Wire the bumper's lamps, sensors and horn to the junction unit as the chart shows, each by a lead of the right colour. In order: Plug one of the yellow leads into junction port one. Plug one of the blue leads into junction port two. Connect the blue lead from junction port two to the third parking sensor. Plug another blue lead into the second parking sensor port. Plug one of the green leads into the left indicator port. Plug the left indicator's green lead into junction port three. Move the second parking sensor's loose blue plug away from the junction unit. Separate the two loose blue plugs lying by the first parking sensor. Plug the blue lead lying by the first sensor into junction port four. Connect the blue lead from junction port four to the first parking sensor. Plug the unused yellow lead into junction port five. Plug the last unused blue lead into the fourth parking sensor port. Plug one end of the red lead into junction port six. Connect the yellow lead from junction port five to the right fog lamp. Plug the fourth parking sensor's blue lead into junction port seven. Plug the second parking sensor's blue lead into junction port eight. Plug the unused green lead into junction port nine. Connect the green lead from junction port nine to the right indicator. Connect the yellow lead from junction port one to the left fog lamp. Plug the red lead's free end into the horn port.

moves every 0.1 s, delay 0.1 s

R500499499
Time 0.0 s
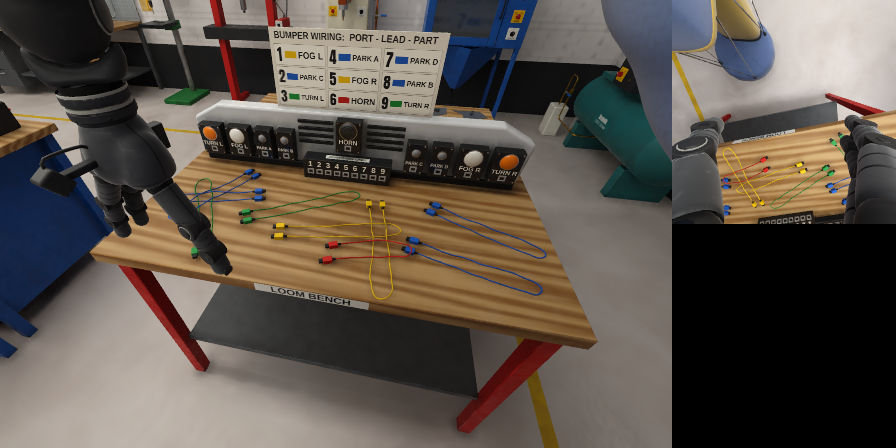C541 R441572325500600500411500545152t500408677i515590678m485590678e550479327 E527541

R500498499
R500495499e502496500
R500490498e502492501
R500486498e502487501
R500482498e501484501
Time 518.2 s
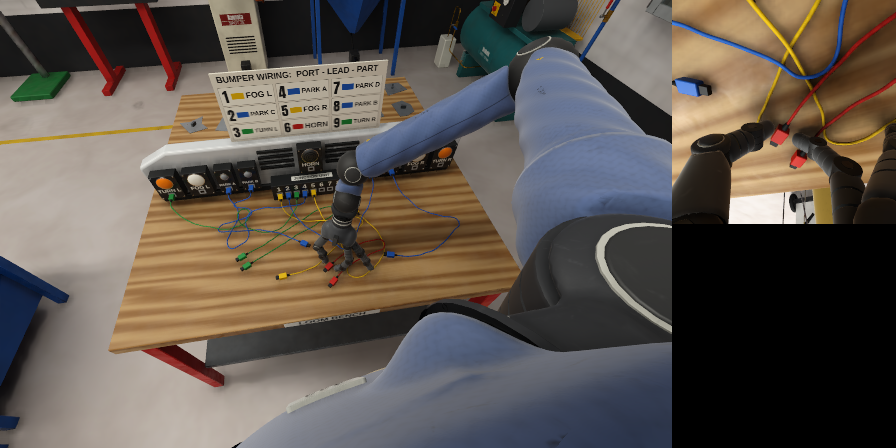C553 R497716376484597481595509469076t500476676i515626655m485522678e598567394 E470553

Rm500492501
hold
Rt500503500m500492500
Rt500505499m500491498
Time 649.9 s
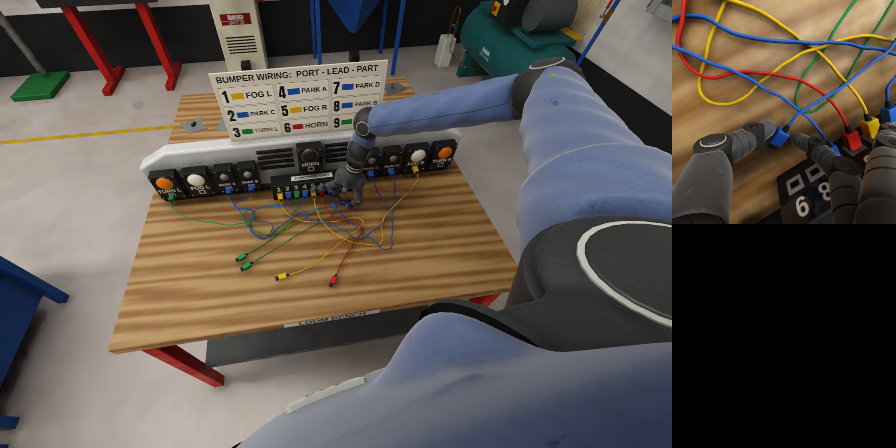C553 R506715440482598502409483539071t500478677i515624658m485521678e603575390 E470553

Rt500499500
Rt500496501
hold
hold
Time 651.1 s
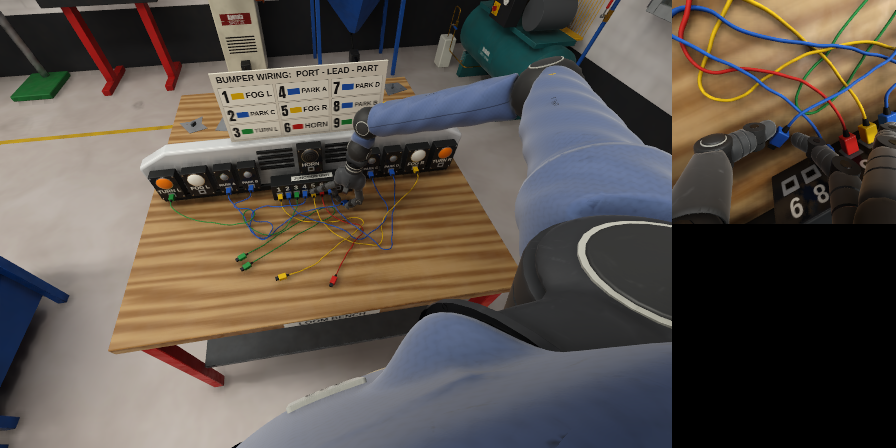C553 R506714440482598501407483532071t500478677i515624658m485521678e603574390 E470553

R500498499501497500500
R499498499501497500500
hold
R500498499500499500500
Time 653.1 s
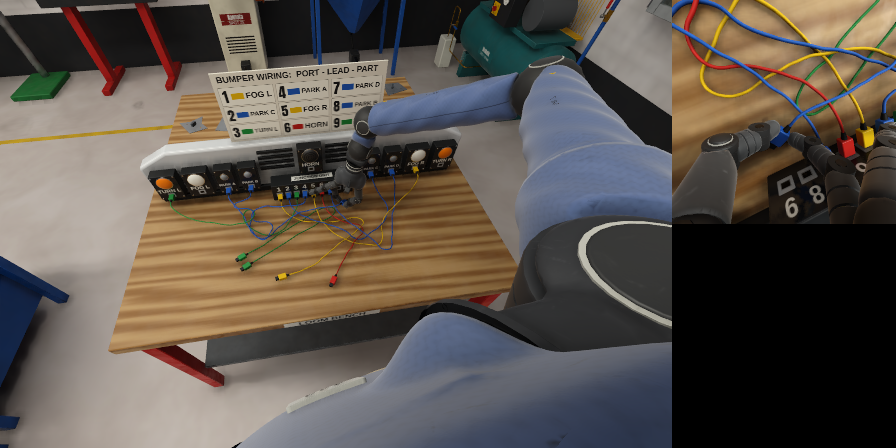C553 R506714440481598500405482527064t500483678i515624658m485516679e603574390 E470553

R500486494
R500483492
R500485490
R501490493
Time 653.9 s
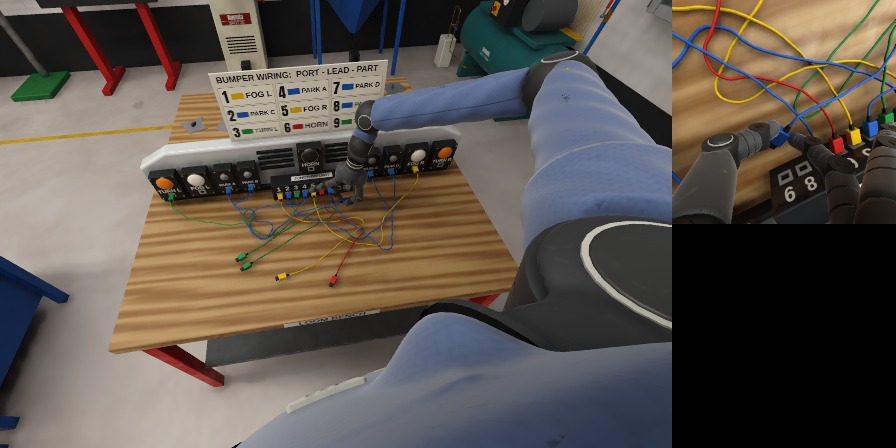C553 R506708437481598500405482527064t500483678i515624658m485516679e607571389 E470553

R502494496503488497500
R503491495504481496500e493491505
R504490494505476495500e493490505
R505490494507473495500e497490503
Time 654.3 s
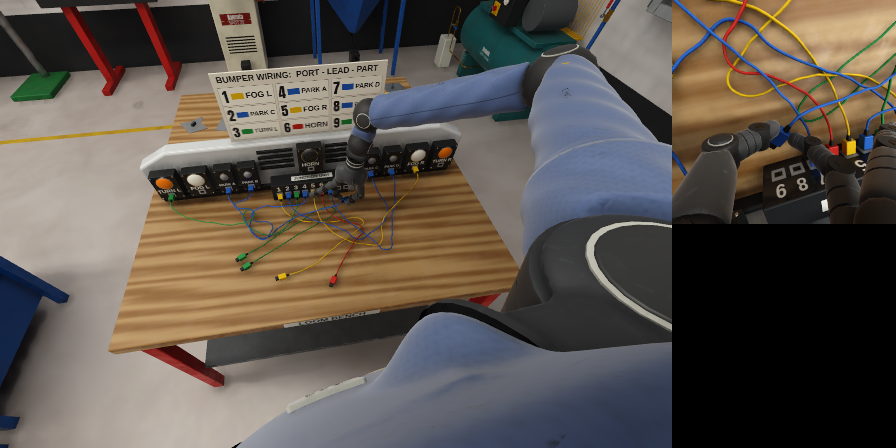C553 R507706436485599501401485505064t500483678i515624658m485516679e606569390 E470553

R506493493508471495500e500492501
R506495492508471496500e502493500
R506497493508472496500e506494498
R506499494508473498500e507497497
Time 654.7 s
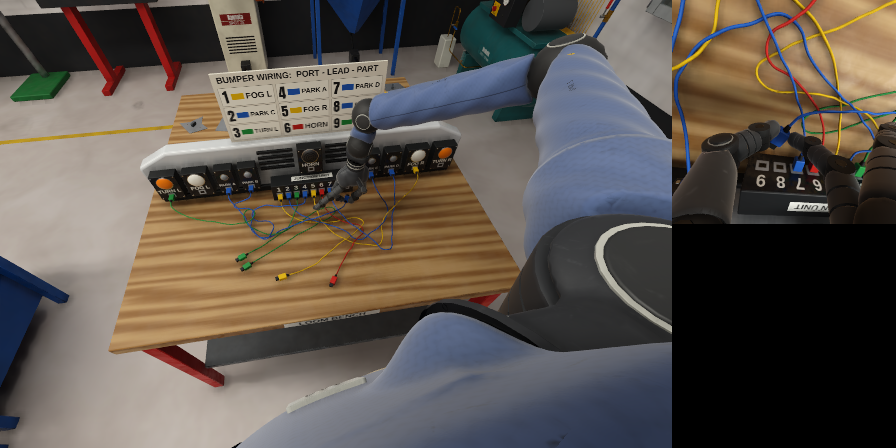C553 R510704434489599507408493462064t500483678i515624658m485516679e607565390 E470553

R505501497508475499500e509497496
R502506506506482500500
R499511516504490500500
R497512520501495500500
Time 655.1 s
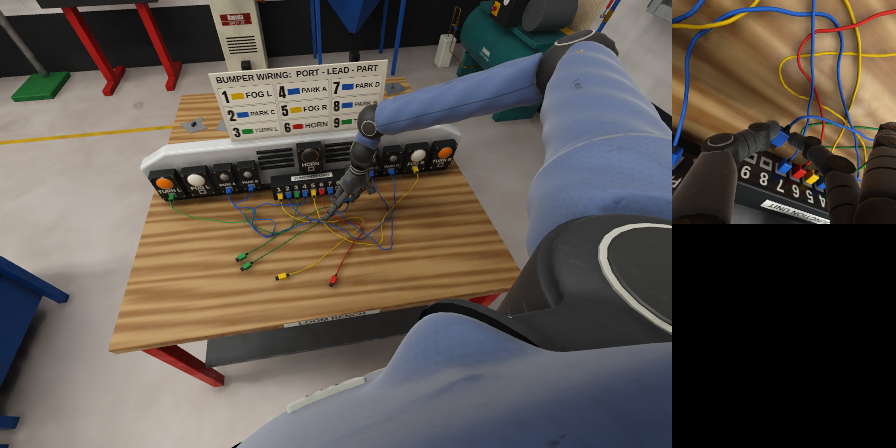C553 R511706436488598513424499435064t500484678i515624658m485516679e609563389 E470553

R496511518
R498505510
hold
hold
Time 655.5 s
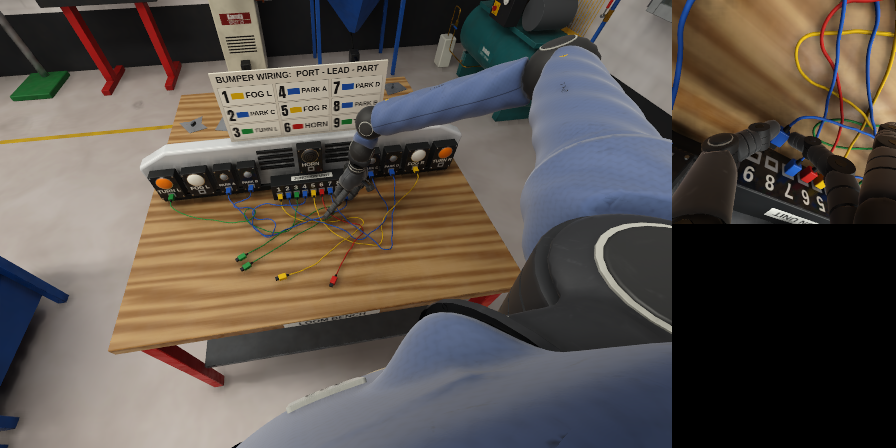C553 R511710442487598513426499433064t500484678i515624658m485516679e605565390 E470553

R500498498501500500500
hold
hold
R499498499
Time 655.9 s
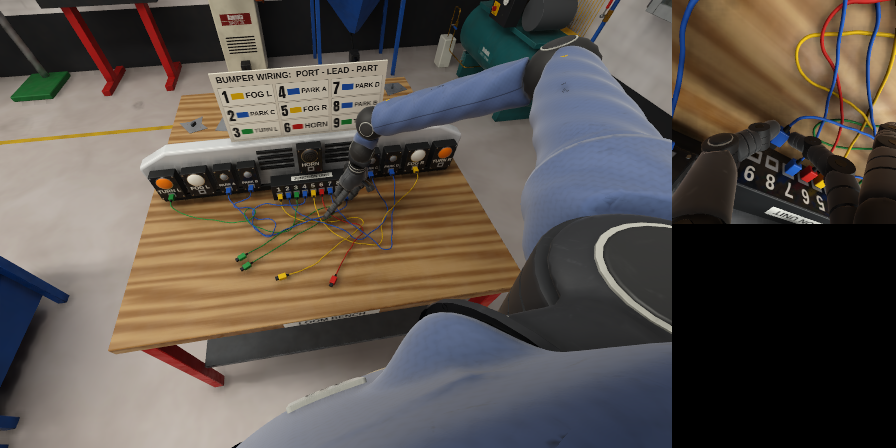C553 R511710442487598513426499433064t500484678i515624658m485516679e605565391 E470553

hold
hold
hold
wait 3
R494498502502500499500
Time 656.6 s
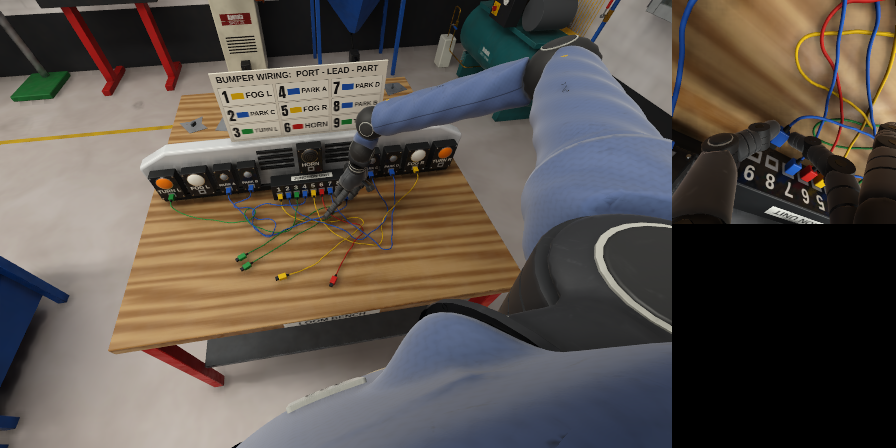C553 R511710442487598513426499433064t500484678i515624658m485516679e605565391 E470553

R488498505503500499500
R485498506503500498500
R487498506503500498500
R491497506
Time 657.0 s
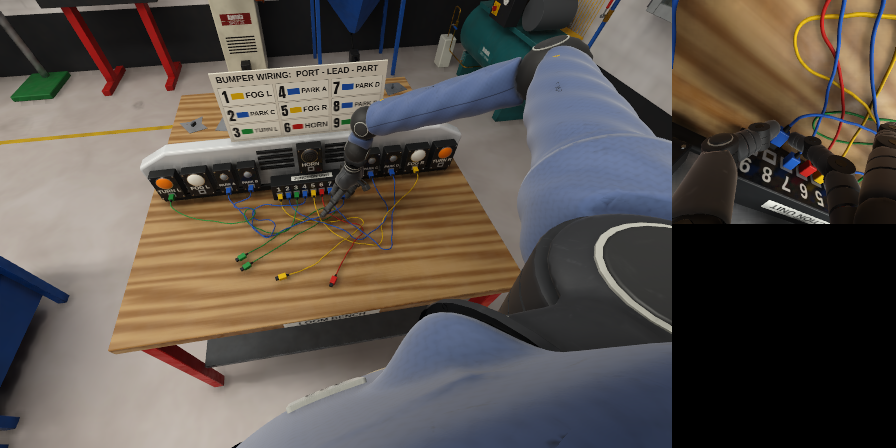C553 R507710444489598516426503433064t500483678i515624658m485516679e601566392 E470553

R496498506
R499498504
hold
hold
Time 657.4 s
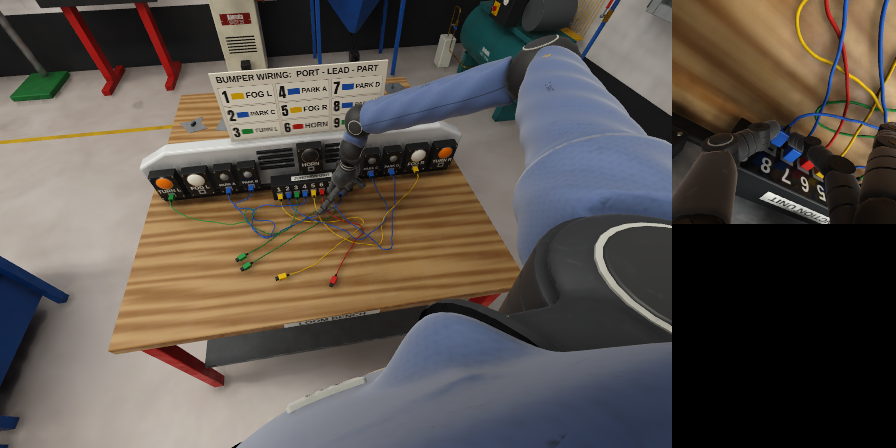C553 R505710447490598518426504433064t500483678i515624658m485516679e599566393 E470553

hold
hold
R499498499501500499500
R498499500
R498499504501499499500
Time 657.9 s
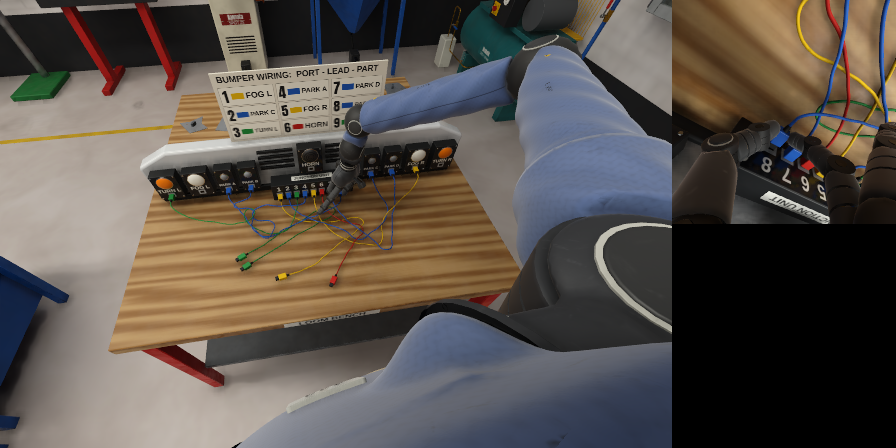C553 R505710447490598518426505433064t500483678i515624658m485516679e598566394 E470553

R499498509500498499500
R499498507500498500500
Rt500500499m500498499
Rt500500498m500496498
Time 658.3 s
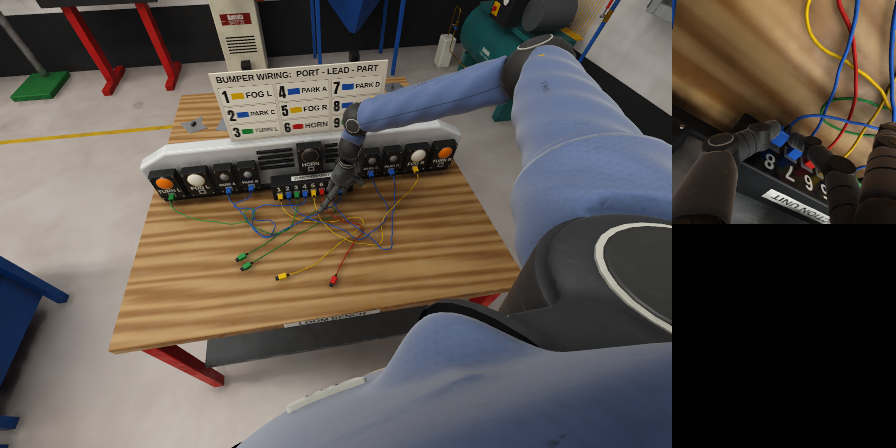C553 R504710449491598518428506431063t500484677i515624658m485516679e596567394 E470553

Rt500500497m500494497
Rt500501497m500492497
R499497499t500502498m500490497
R499497498t500504499m500488496
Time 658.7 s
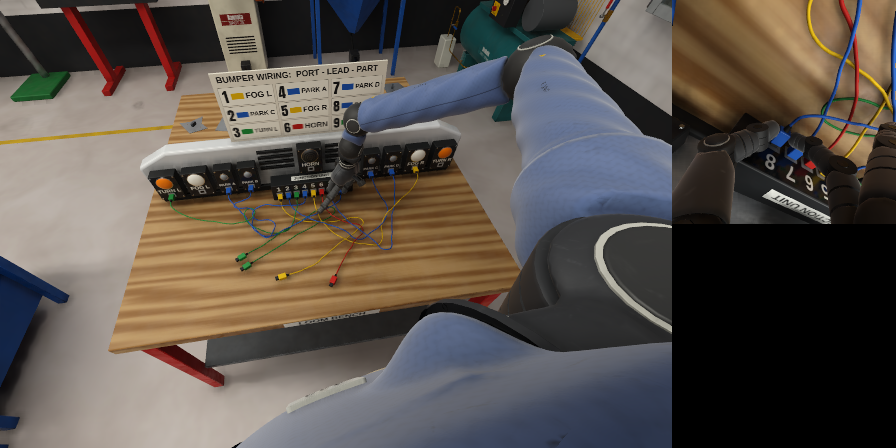C553 R504710450490598518428505431065t500482675i515624658m485517678e596567394 E470553

Rt500506501m500487497
Rt500508502
Rt500509502
Rt500511499m500488495
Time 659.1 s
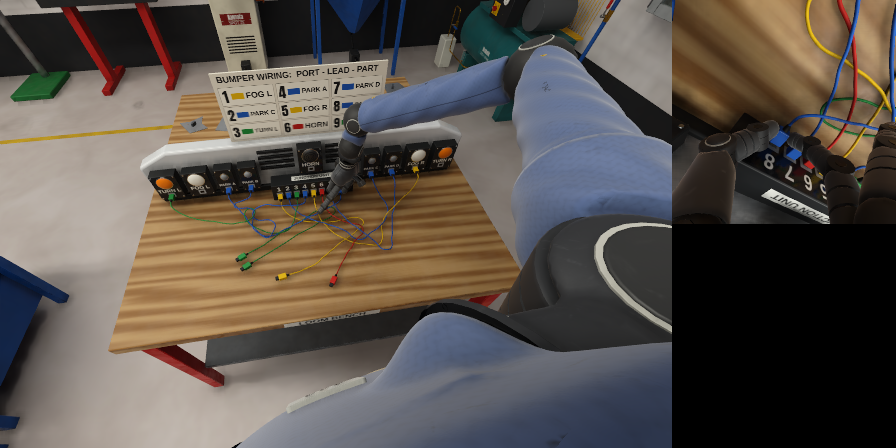C553 R504710449490598518428506431064t500482678i515624658m485515679e597567394 E470553

Rt500493500m500494497
Rt500493497m500498497
Rt500493497m500501498
Rt500493497m500506499
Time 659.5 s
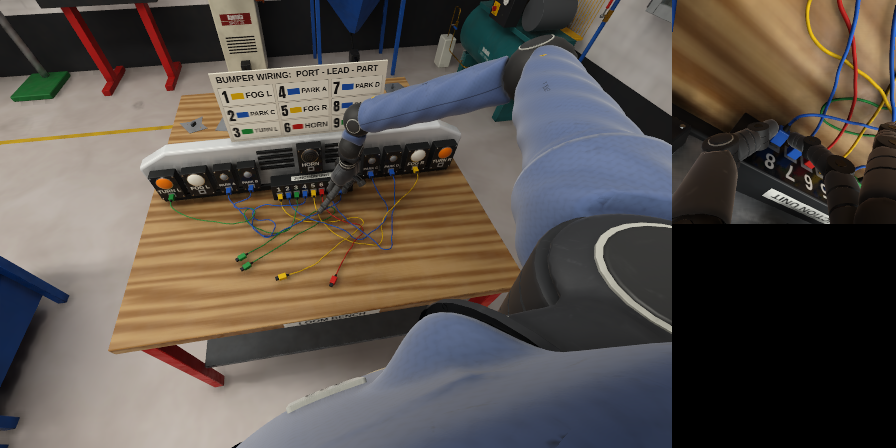C553 R504710449490598518428506431067t500479679i515624658m485515678e597567394 E470553

Rt500491500m500509501
Rt500494501m500511502
Rt500497502m500510504
Rm500506503
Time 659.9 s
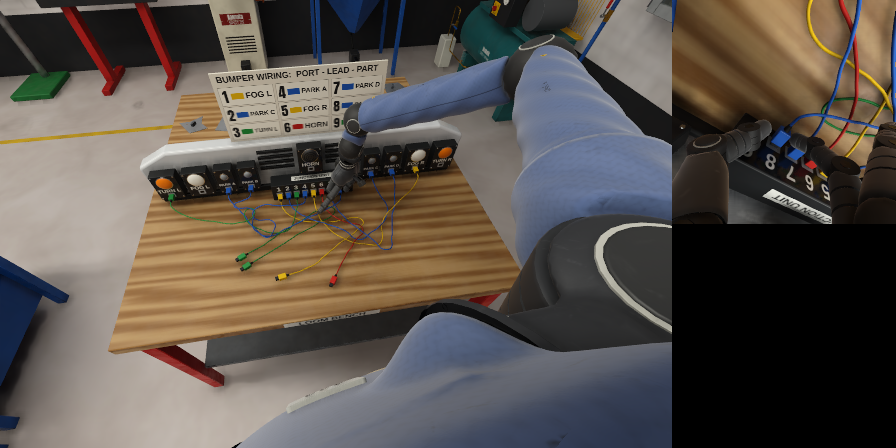C553 R504710449490598518428506431078t500471677i515624658m485520678e597567394 E470553

Rm500500503
Rm500496502
Rt500501500m500494501
Rm500493500
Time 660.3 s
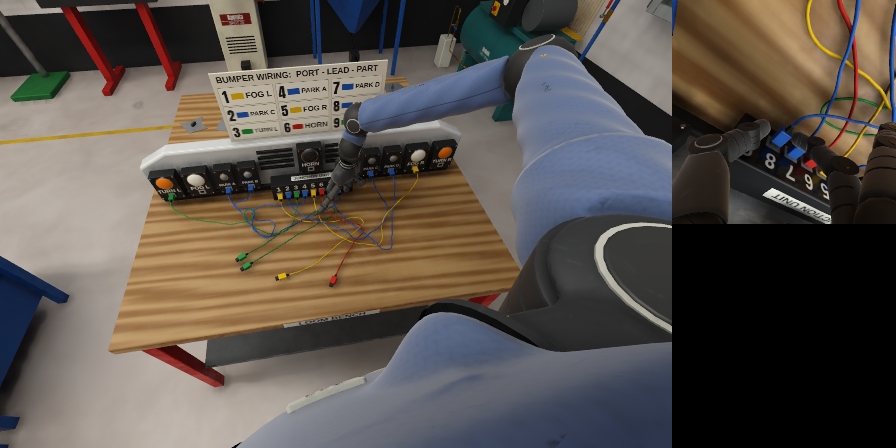C553 R504710449490598518428506431079t500470678i515624658m485521680e597567394 E470553

Rm500493498
Rm500495497
Rm500500498
R499497499m500505498e496497502
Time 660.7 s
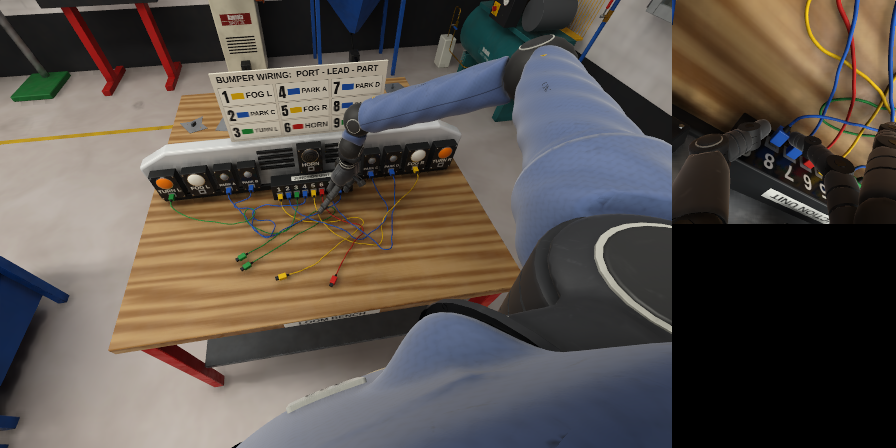C553 R504710449490598518428505431077t500471678i515624658m485517680e597567394 E470553

R500494494m500506498e499496501
R500493490501499499500m500507499e503498499
R501499488501497497500m500505501
R501504490502495495500t500501500m500500501
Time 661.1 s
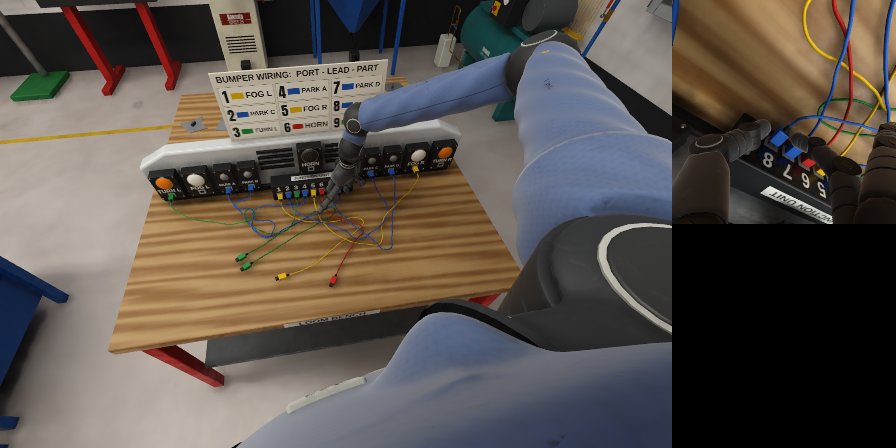C553 R504709447490598519428506431079t500471678i515624658m485522678e598565394 E470553

R500507492503494494500t500502499m500497501
R499506493503495495500t500502499m500497500
Rt500502499
R500499497501499499500
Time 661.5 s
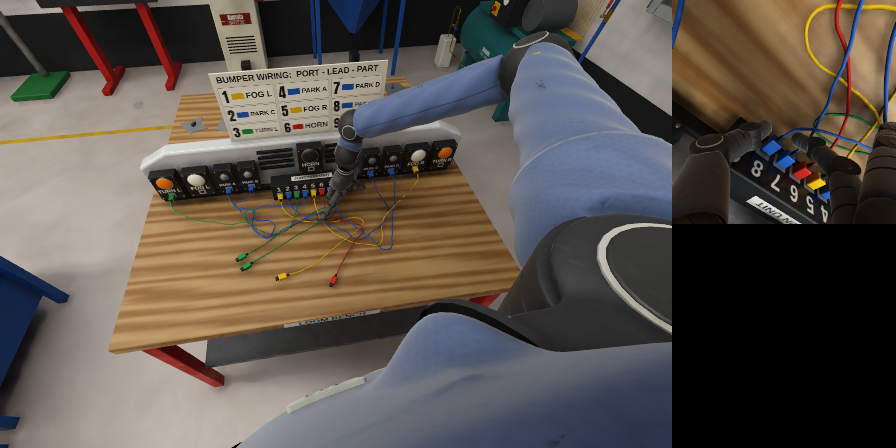C553 R505712445496598522434514426077t500473677i515624658m485521679e594566395 E470553

hold
hold
hold
Rt500512500m500491500
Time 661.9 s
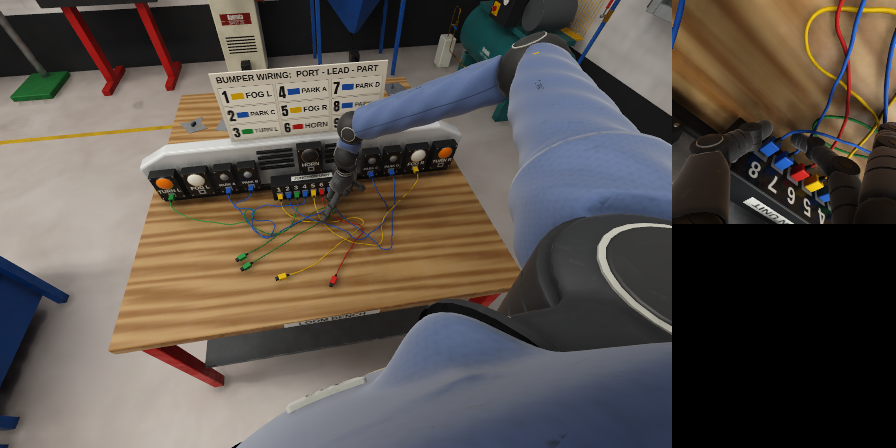C553 R505712444496597522435515425076t500473677i515624658m485520678e594566395 E470553

hold
Rt500512500
hold
hold
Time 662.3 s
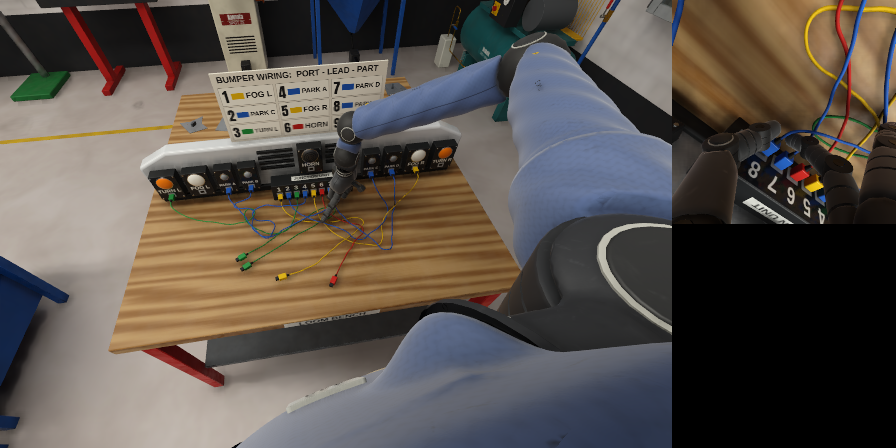C553 R505712444496597522435515425060t500486677i515624658m485512679e594566395 E470553

hold
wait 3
R499498501i500504496
R498497505
R498497510
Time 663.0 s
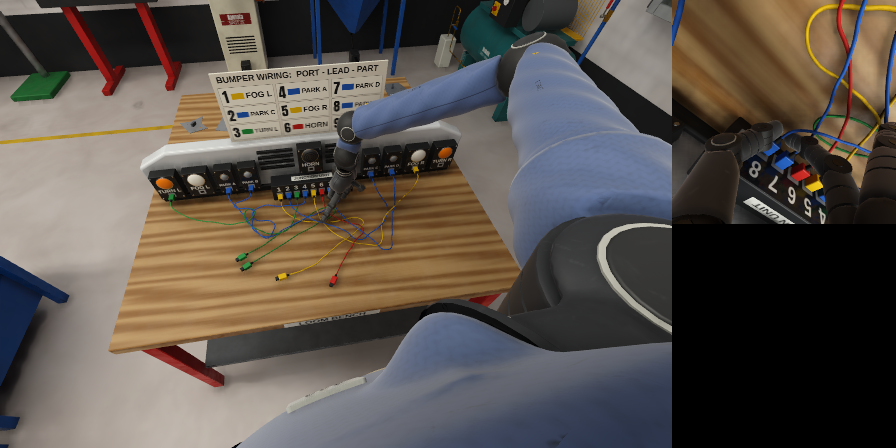C553 R505712445496597522435515425058t500487677i515624658m485512678e594566395 E470553

R498497512
R498497510t500499500i500503497m500498499
Rt500495501m500495498
Rt500493502m500492497
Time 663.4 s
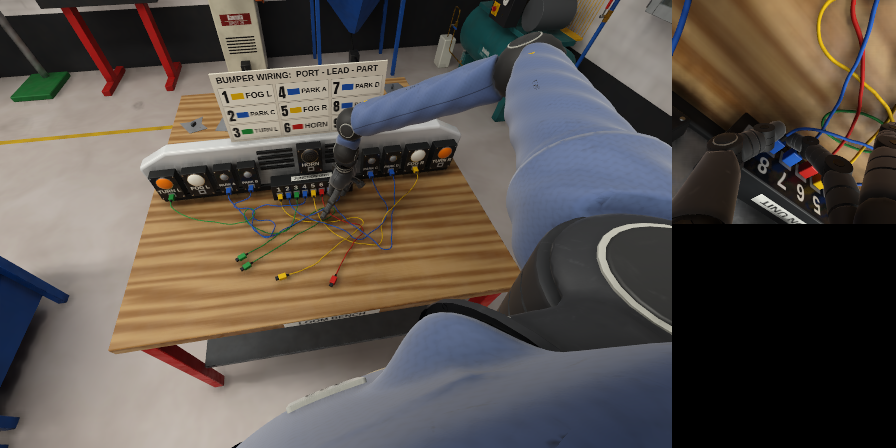C553 R505712449497598522435514425055t500491676i515624658m485513679e592566396 E470553

Rt500490502m500490496
R497497501t500488503i500504496m500488495
R499496495t500488504m500488495
R500494488t500489505m500488496
R500484484500499500500t500498503m500490496
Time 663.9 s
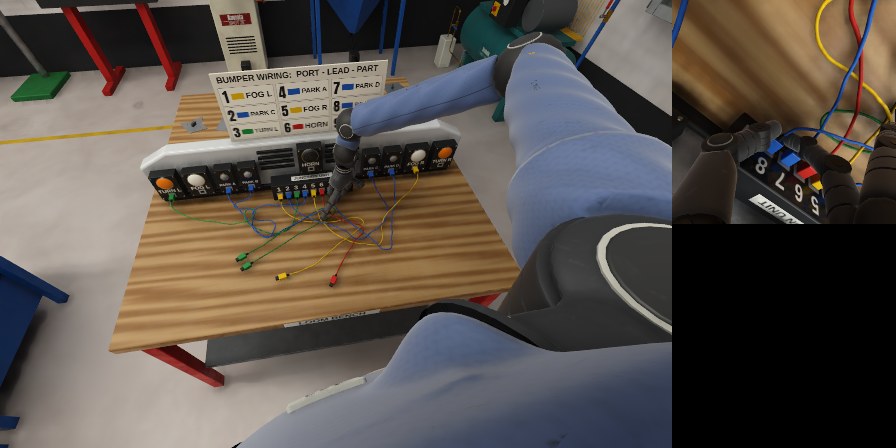C553 R504712448496597522435515425062t500482678i515625657m485509678e593566396 E470553

R497474484500496500500t500507499m500496498e510488498
R486477480500489501500t500509497m500504501e504488500
R474488474500481501500t500508497m500508503e493493503
R467496472500476500500m500508503e489500504
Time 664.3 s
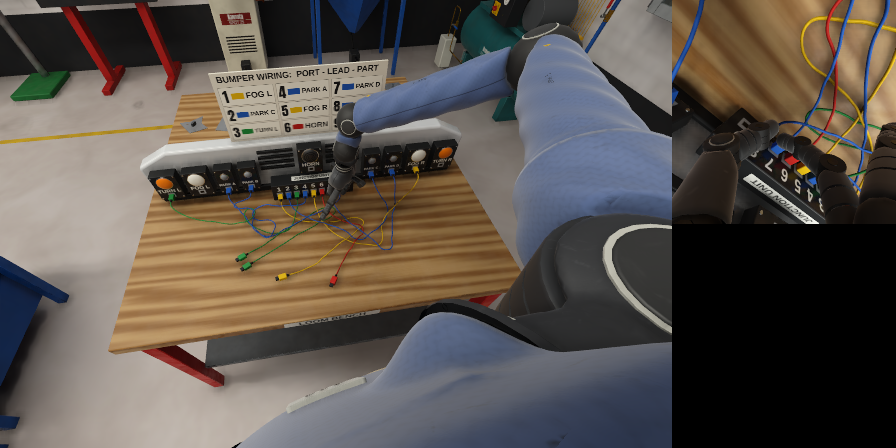C553 R502704441494597522441514421057t500484679i515625657m485502675e596562395 E470553

R465498471500475500500t500502499e489502504
R465499470499474501500m500503501e488502504
R465497470499474501500e485499505
R466497470499475501500e484500505
